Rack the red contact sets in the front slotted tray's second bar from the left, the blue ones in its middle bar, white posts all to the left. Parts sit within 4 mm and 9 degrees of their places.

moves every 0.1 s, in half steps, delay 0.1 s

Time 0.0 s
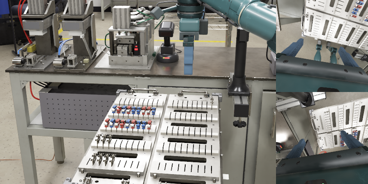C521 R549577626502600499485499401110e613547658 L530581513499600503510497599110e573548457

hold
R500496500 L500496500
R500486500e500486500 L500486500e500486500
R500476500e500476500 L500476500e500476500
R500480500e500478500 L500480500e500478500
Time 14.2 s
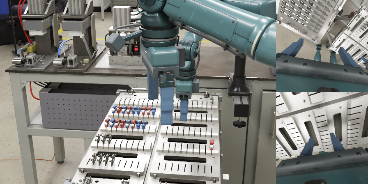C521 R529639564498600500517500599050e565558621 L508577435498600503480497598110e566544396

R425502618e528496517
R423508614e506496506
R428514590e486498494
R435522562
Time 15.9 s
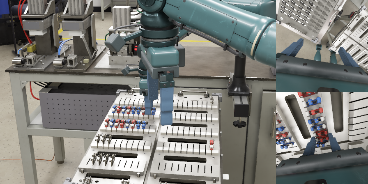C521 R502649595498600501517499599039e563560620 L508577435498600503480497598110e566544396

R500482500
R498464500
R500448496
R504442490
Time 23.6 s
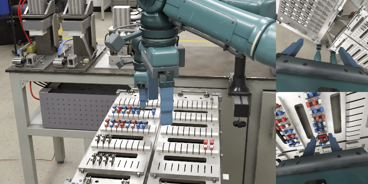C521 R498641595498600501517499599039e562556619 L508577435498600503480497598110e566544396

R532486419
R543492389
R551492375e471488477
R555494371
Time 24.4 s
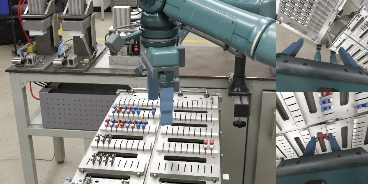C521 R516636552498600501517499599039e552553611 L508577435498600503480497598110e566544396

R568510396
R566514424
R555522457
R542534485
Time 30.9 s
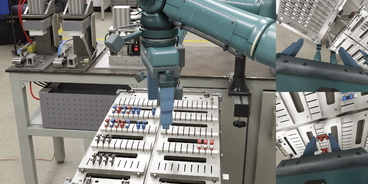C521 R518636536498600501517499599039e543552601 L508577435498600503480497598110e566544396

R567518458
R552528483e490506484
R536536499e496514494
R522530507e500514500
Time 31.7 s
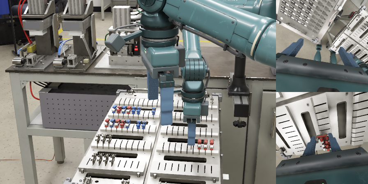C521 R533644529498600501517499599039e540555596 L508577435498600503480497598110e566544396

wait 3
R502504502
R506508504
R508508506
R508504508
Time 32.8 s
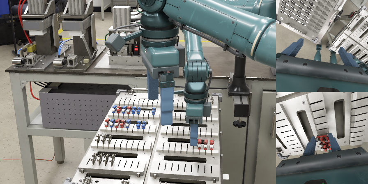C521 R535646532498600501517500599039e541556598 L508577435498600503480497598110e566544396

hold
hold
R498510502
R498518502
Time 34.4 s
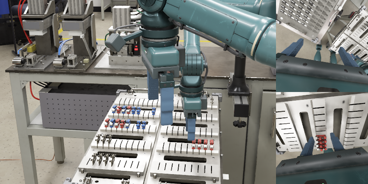C521 R531642535498600500495499600050e543554601 L508577435498600503480497598110e566544396

R443492545500396500500
R443496545500396500500
R441498545500394500500
R439498545500392502500e506498506
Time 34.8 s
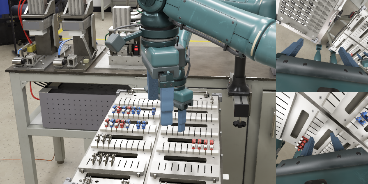C521 R519640544499600499429500571050e547552605 L508577435498600503480497598110e566544396

R441500547500392502500e506496506
R443500547500392500500
R443500547502392500500
R443502545500392500500
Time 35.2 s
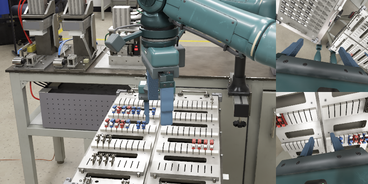C521 R506640554500600498400500500050e548552606 L508577435498600503480497598110e566544396

R441506543500392500500
R441508543500392502500e494526496
R439506541500392502500e490522490
R443510537500402500500
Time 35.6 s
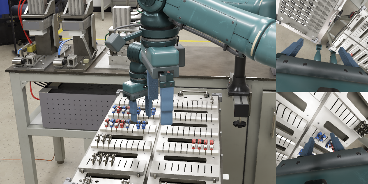C521 R493641563501600498430499429050e547555606 L508577435498600503480497598110e566544396

R449512523500418500500
R460524513502448502500
R466536507502478502500
R476534505
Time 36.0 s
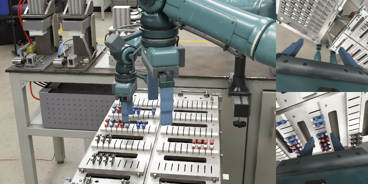C521 R482644568502600499481499402050e543559601 L508577435498600503480497598110e566544396

R486522502
R494510500
hold
hold
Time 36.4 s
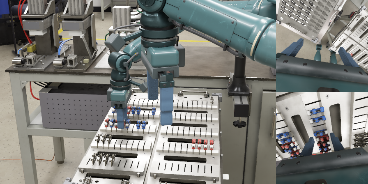C521 R479649569502600499483500401050e541563598 L508577435498600503480497598110e566544396

R500500500500500500460
R500500500500500500460
R500500500500500500460
R500500500500500500490
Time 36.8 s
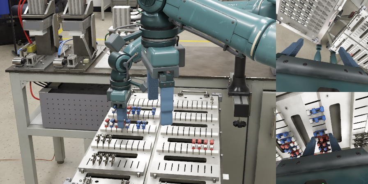C521 R478649569502600499483500401040e541563598 L508577435498600503480497598110e566544396

R500500500500500500490
R502488500500500500490
R502470500
R502452498
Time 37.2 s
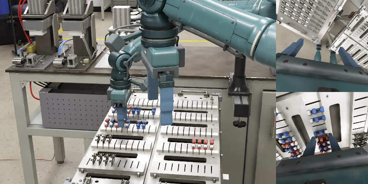C521 R479648569501600499483500401039e541562598 L508577435498600503480497598110e566544396

R502440496
R510450488500520500500
R523472477500550500500
R535488463500576498500e506482506
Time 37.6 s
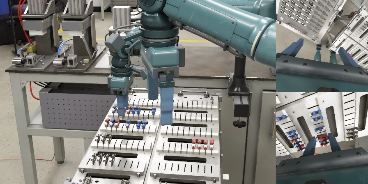C521 R480637567501600499472499404039e543557601 L508577435498600503480497598110e566544396

R543492453498594500500e504478504
R547494447498604500500
R547496449500608500500
R545496449500608498500
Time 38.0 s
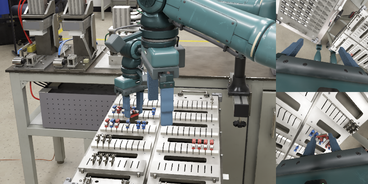C521 R489636557500600498417499444039e544553602 L508577435498600503480497598110e566545396

R547500449500608500500
R549500451500608500500
R551500451498608500500e496488494
R551500449498608500500e492488488
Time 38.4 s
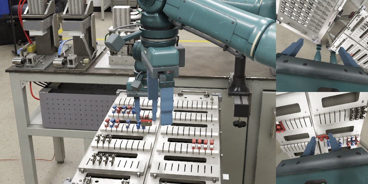C521 R500635547499600499402499520039e544552601 L508577435498600503480497598110e566544396

R551504449500608500500e490494486
R553506451500608498500e488498482
R555506455500608500500e490498486
R555508457500608500500e490498486
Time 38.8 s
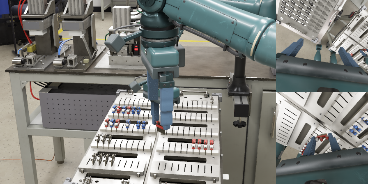C521 R512636537498600500445499583039e542550598 L508578435498600503480497598110e566544396

R553510465500600500500e490502486
R547512475500586498500e492504488
R540518487500560500500
R538532499500528500500
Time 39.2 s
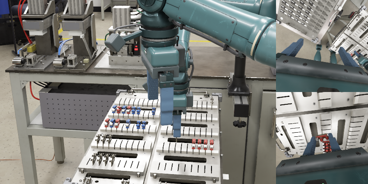C521 R523639530498600501510499600039e540550595 L508578435498600503480497598110e566544396

R530534505
R518524504498502500500
R508512502
hold
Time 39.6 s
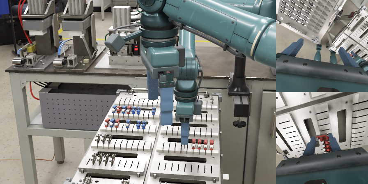C521 R529644530498600501517500599039e540554595 L508577435498600503480497598110e566544396

hold
hold
R504504500
R506508502
R508508504
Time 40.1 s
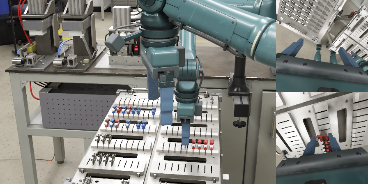C521 R529645530498600501517500599039e540554595 L508577435498600503480497598110e566544396

R508506506
R508504508
R508504510
hold
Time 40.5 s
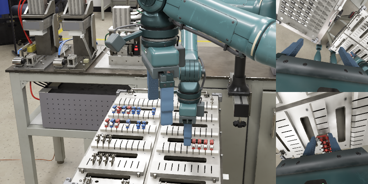C521 R531646532498600501517500599039e540555596 L508577435498600503480497598110e566544396

hold
hold
hold
R498510502
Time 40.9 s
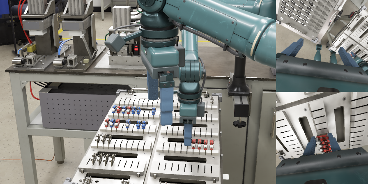C521 R531646532498600501517500599039e541555597 L508577435498600503480497598110e566544396

R496518502
R496516502
R496508500502500500515
R496504500500500500511
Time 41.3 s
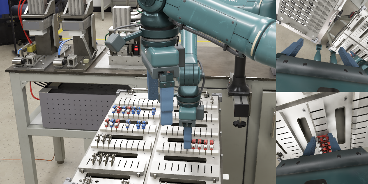C521 R531649533499600501517500599039e540556597 L508577435498600503480497598110e566544396

R498502500500500500500
hold
R500494500
R500474502
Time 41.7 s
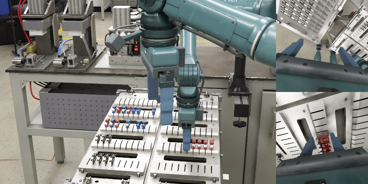C521 R530650533499600501517499599050e540557596 L508577435498600503480497598110e566544396

R496454506
R483460532
R469476561e535482547
R452486591e547486557
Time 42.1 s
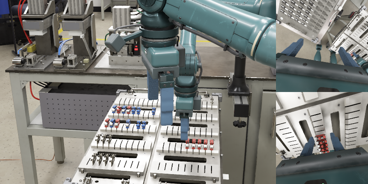C521 R528642537498600501517499599050e543553600 L508577435498600503480497598110e566544396

R439488611e558506565
R433494620e561518563
R431500622e549512545
R431500618
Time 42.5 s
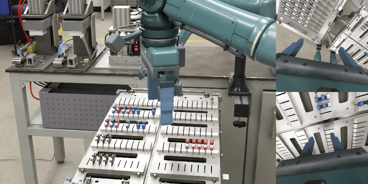C521 R515640561499600501517500599050e554554613 L508577435498600503480497598110e566544396

R429498614
R425502614
R425510612
R428516590
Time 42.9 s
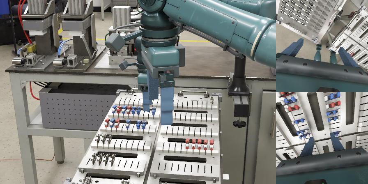C521 R500641586499600501517500599050e560555618 L508577435498600503480497598110e566545396

R434520564
R449530533
R464540511
R478534497
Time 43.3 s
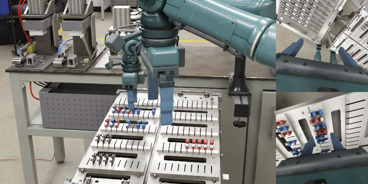C521 R487646598499600501517500599050e554559613 L508577435498600503480497598110e566545396

R488520496
R494508498
hold
hold
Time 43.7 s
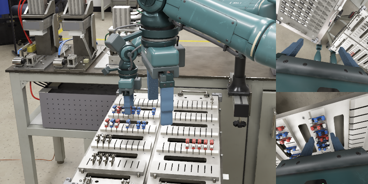C521 R485650597499600501517499599050e550562609 L508577435498600503480497598110e566545396

hold
R500500500500500500460
R500500500500500500460
R500500500500500500460
R500500500500500500460
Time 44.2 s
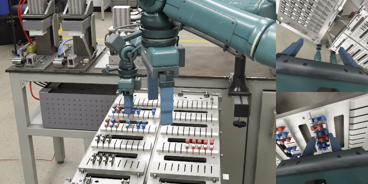C521 R485650597499600501517499599040e550562609 L508577435498600503480497598110e566545396

hold
hold
R500490500
R500474500e504480504
R500454498
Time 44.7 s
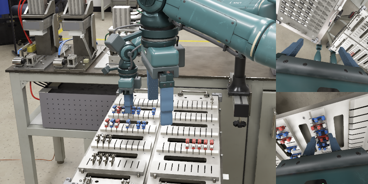C521 R485648597499600501517499599039e551561610 L508577435498600503480497598110e566545396

R500440498
R508446482
R521464450
R534482417
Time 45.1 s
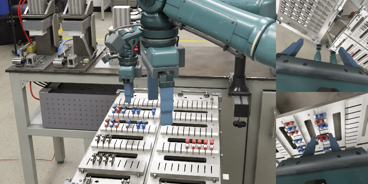C521 R486637594498600501517499599039e553556612 L508577435498600503480497598110e566544396

R547492391
R553496377
R553500373e479486477
R553502373
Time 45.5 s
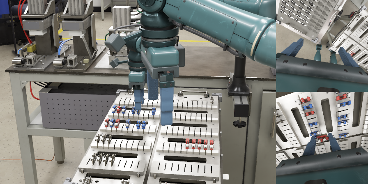C521 R496636571498600501517499599039e553553612 L508577435498600503480497598110e566544396

R557502373
R563504373
R567510378
R566514396e463500447
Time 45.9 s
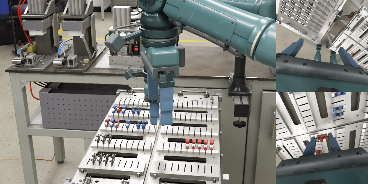C521 R509636544498600501517499599039e545552603 L508577435498600503480497598110e566544396

R564516423e473498459
R553520455
R540532485
R528534503
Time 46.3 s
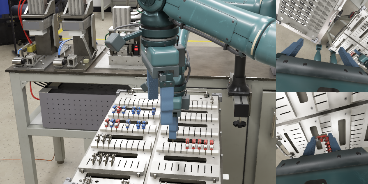C521 R521641530498600501517499599039e539552594 L508577435498600503480497598110e566544396

R518524506
R510512504
hold
hold
